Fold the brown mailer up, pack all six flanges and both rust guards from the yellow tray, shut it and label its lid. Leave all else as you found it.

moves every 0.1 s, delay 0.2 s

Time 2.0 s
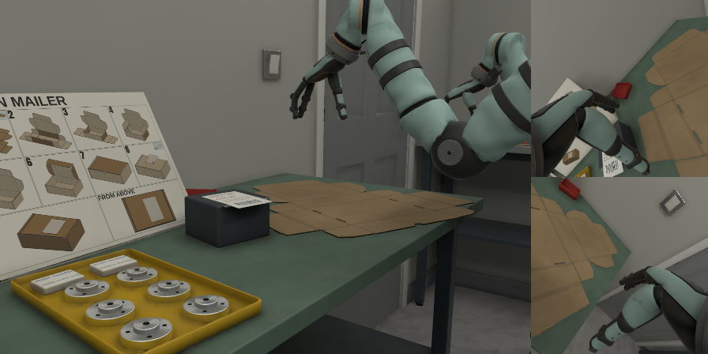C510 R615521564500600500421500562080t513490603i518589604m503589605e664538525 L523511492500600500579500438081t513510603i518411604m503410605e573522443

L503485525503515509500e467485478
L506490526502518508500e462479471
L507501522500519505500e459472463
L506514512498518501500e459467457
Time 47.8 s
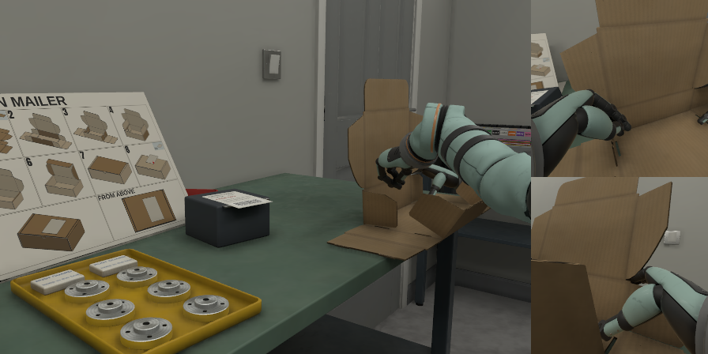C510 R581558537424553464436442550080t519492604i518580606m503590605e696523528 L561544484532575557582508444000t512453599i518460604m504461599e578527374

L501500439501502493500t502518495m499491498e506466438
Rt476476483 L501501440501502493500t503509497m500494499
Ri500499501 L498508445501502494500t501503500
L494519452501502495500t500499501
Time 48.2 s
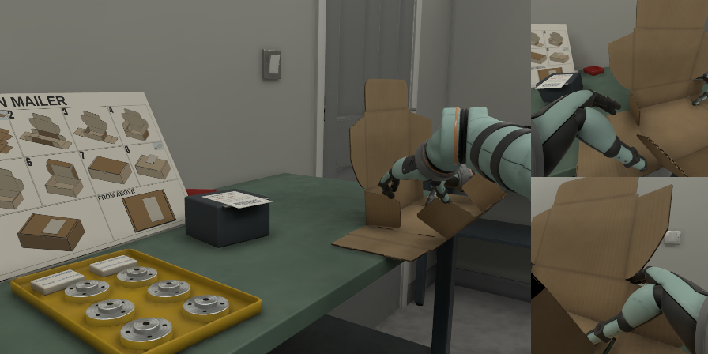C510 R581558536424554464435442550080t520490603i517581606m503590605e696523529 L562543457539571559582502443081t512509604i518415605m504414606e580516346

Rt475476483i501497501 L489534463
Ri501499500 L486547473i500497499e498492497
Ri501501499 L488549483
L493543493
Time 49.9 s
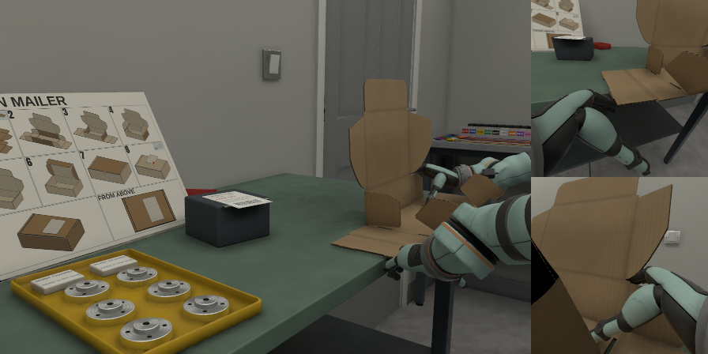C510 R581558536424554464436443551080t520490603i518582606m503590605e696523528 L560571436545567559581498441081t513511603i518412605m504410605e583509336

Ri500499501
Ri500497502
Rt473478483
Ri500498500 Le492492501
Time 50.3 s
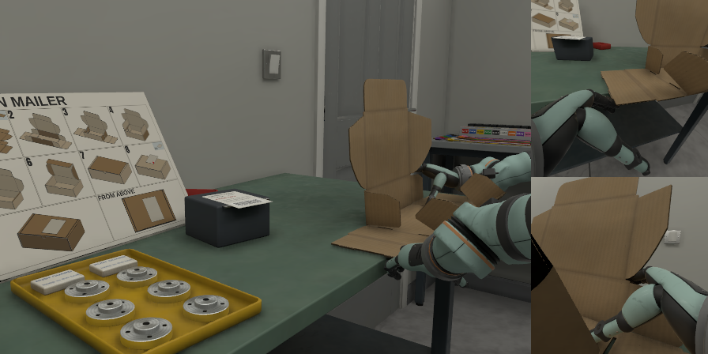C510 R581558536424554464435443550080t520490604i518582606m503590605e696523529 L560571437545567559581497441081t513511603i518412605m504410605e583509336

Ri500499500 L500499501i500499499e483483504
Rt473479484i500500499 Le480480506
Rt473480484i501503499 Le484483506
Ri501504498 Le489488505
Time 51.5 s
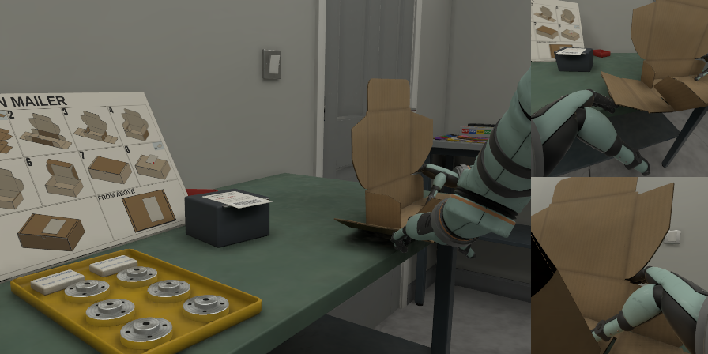C510 R581558536424554464436443551080t520491604i518590604m503590605e696523529 L563559438544567559582498442081t513511603i517411604m504410605e565483343

L497479526498500503500
Rt473479484i500499500 L499482525498499505500i501496498
L505489519501497510500i501495498
Ri500499500 L513496512506494517500
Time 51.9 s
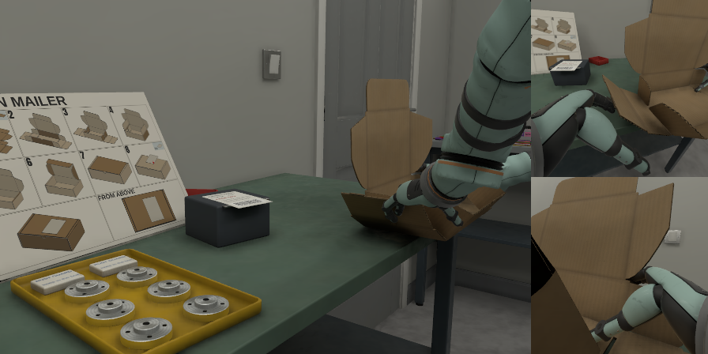C510 R581558536424554464435443550080t520491604i518592603m503590605e696523529 L561549448541570558582499443081t513511603i518414605m504410605e558473352

Rt472480485 L518500507510493520500i501495498
Ri501499500 L520502506511492521500i501495498
L520502508510489521500
Ri501498501 L521501510507486519500
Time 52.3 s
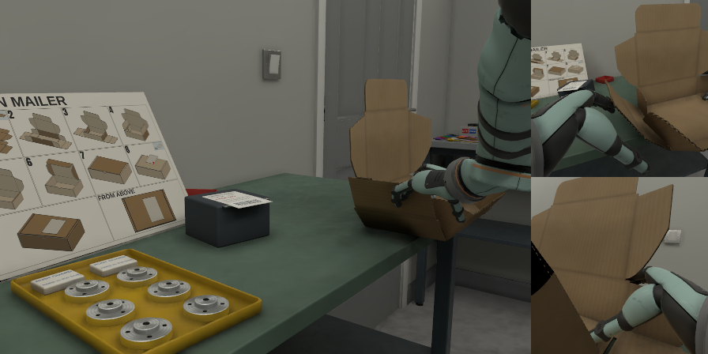C510 R582558536424554463435443551080t520491604i518590603m503590605e696523529 L566548453513572569583529453081t513511603i518410604m504410605e557482357

Rt472480485i500496501 L521501512505484518500i501498499
Ri500495502 L521500513503482517500i501499500
Rt472481486i500495501 L522499515501479515500i501500500
Ri500495501 L521499517499478512500i501500500
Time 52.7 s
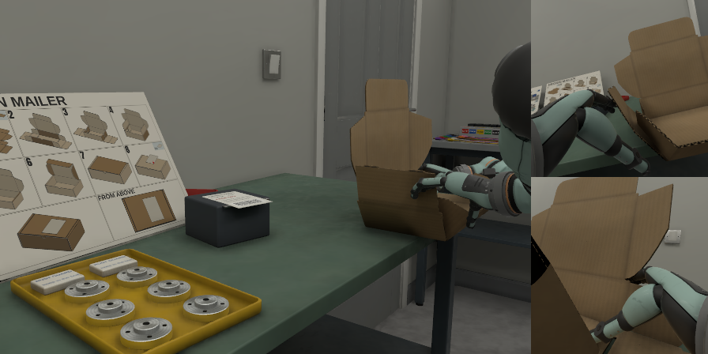C510 R582558536424554463435443550080t520491603i518586605m503590605e696523529 L574548458478566572580555475081t513511603i518409603m504410605e562505366

L513497518496484506500
Ri500497501 L503495520493492500500i501502501
Ri500497501 L491494524492503496500i501503501
L483493526492514494500
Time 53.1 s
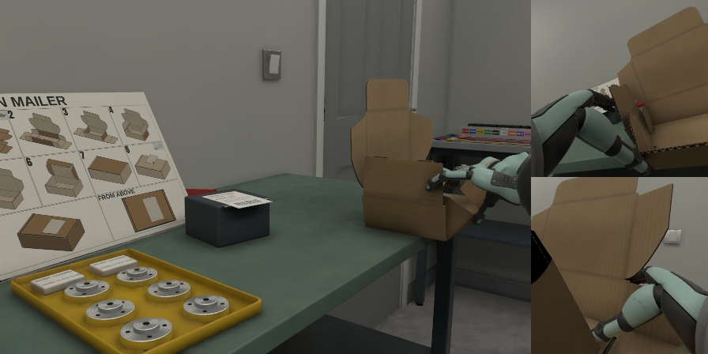C510 R582558536424554464435443550080t520491604i518582606m503590605e696523529 L579547465456567560578561489081t513511603i518408603m504410605e573524377

L484495523493520496500i500502501
Ri500497501 L489498518495523499500
Rt473481486 L494501513493523498500
Ri500499500 L498503511489521495500t501498501
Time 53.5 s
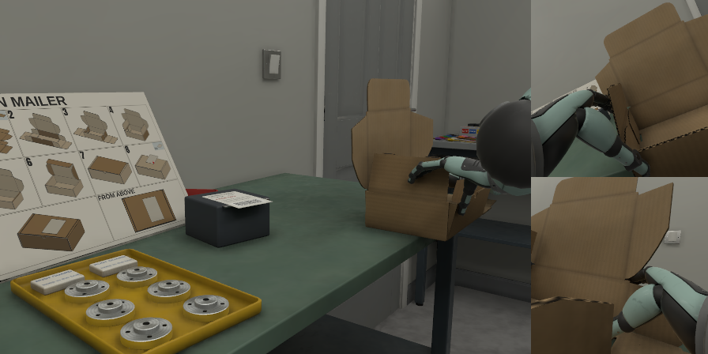C510 R582558536424554464435443550080t520491604i517580606m503590605e696523529 L574546474473574561576556467081t512512603i518410604m504410605e564513380

L501504514484516495500t500497501i502502501
Rt474480486i501501500 L503505517479511496500t500496501
Rt474480486 L504504513481508498500
L503502506487507500500t501496501
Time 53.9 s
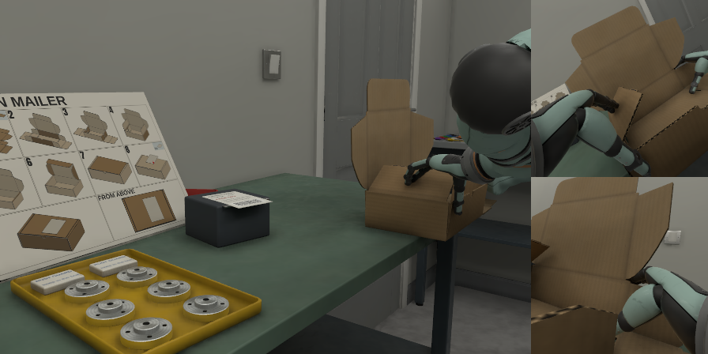C510 R582558536424554464436442550080t519491604i517579606m503590605e696523529 L575547478492586551566542438081t513513603i517411604m504410605e556499381

Rt474480486i500500499 L503501502490507501500t501496501e494479514
Ri500501499 L506502502490508501500t501497501i501500500m501502501e491449537
L506502500490508501500m501503501e497413565
L499500496490508503500t500501500i500499500m501504501e513403573
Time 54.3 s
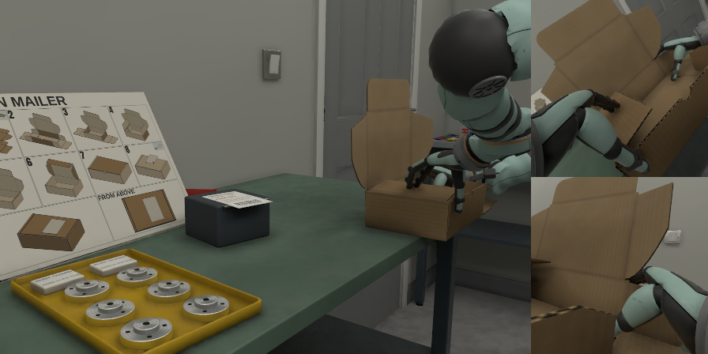C510 R582558536424554464435443550080t520491604i517580606m503590605e696523529 L577549480496594533557529423081t513509603i519412605m503408604e551482395

L495498493490509504500i499499499m501505501e524422559
Ri500499501 L496498493490509504500t499502499e525448542
Rt473480486i500498501 L496499492492513503500i499499500m500505502e515468518
Ri500497501 L495500491495520503500t500501500m499506501e500487493
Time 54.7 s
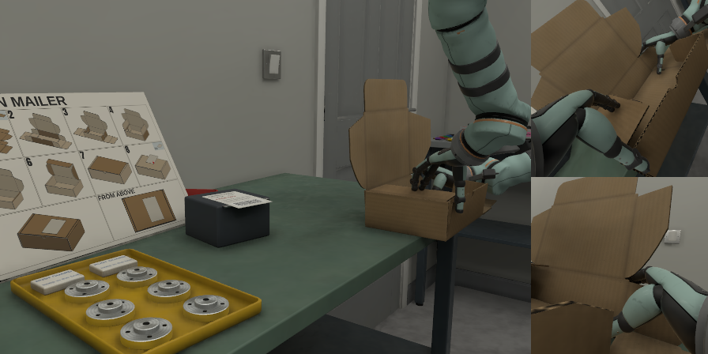C510 R582558536424554463435443550080t522491603i517582605m503590605e696523529 L577548478495597523546522414081t513509603i518412604m504408605e556455416

Rt473480486 L494501491497522502500e491497479
L494501493499518501500
Rt474480486 L495501496500513500500m500505501
L498501498
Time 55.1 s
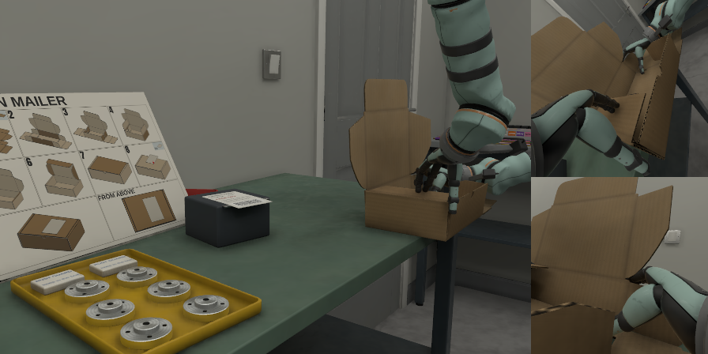C510 R581558536424554464436443551080t521490603i517580606m503590605e695522528 L574548474496598518517519403081t513511603i518411604m503410605e556447413

Ri501500500
hold
Rt474480487
Rt474481487 L499501501501503499500t500495501i500508501m500506500
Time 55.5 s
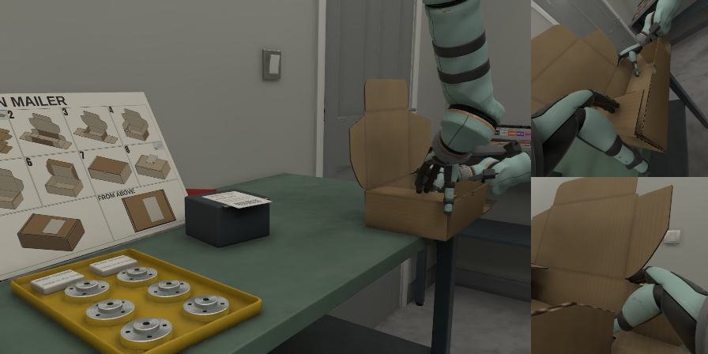C510 R581558536424553464436443551080t521491603i517580606m503590605e695522528 L574548474497598519512519403081t513511603i518411604m503410605e555448411

Ri501500500 L496501503502509499500t500490501i500513501m500511500
L492501506504516499500t500488501i500514501m501512500
L491500510506522499500t500487500i500512500m500513500
L492501511507525498500t499488500i500511500m500512500
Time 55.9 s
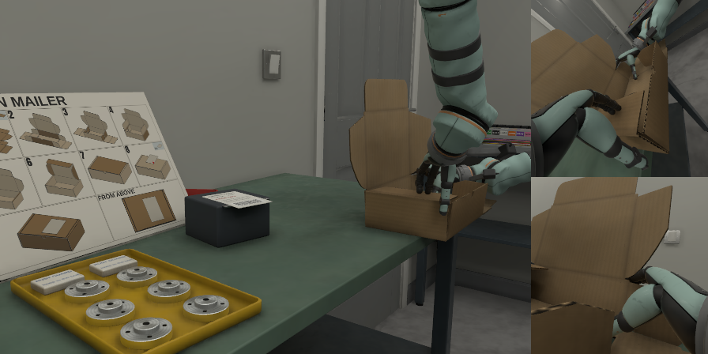C510 R582558536424554464436443551080t521491603i518580606m503590605e695522528 L573549475500598521502521402073t513504604i518420605m503416605e554449408

L490502509505521499500t499490500i500504500m500511500
Ri500501500 L485502505503514500500i500504500m500505500
L487501504503511500500t501500500m500505500
L491501505504512499500t501488499i500509499
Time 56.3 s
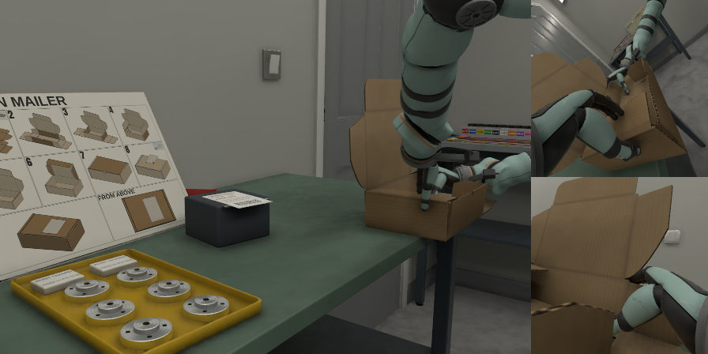C510 R582558536424554464436443551080t521491603i518580606m503590605e695522528 L569549480510596527469529409047t512490605i518431605m504430605e550479384

L493503508501514500500t502476495i500516497m500508499
L493506511494517504500t502471492i499519496m500509498
L495508511489516507500t499506500i500496500m500500501
Ri500501500 L498508510487511508500t496509501i500491501
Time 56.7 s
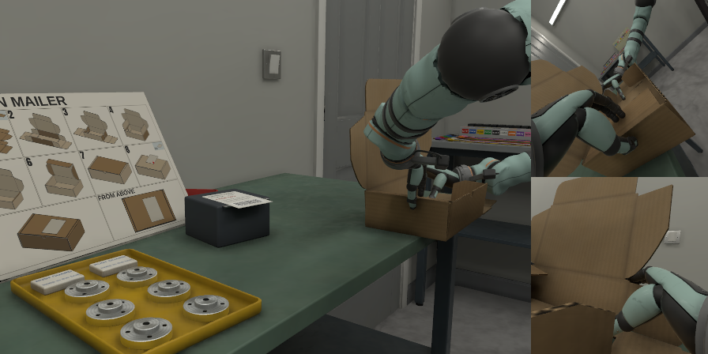C510 R582558536424554464436442550080t521491604i518581606m503590605e695522528 L566550482513596523449527418030t516481604i518441604m504437604e553490387

L499507508490506507500t494511501i500488501
Lt496507501i500492501
Ri500500499 Lt499501500i500499500
Lt501498500i500502500
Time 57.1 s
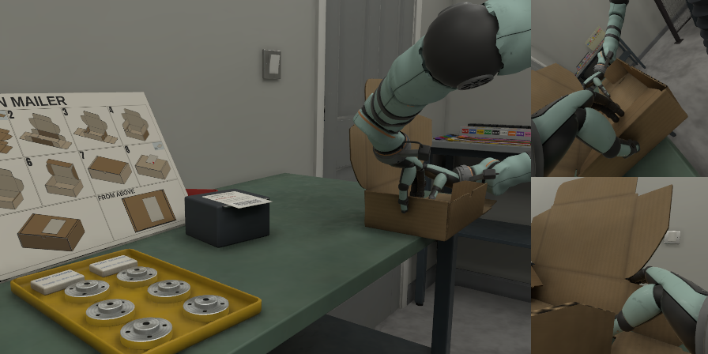C510 R582558536424553464436442551080t521491604i517583606m503590605e695522528 L565553484507599509438511422044t512489604i518432605m504433605e553487396

Ri500501499
Rt474481487i500501500 L499502500497499502500t501494500i500504500
L499505500493500505500i500505500
Ri500499501 L500506500492500507500t500495500i500505500
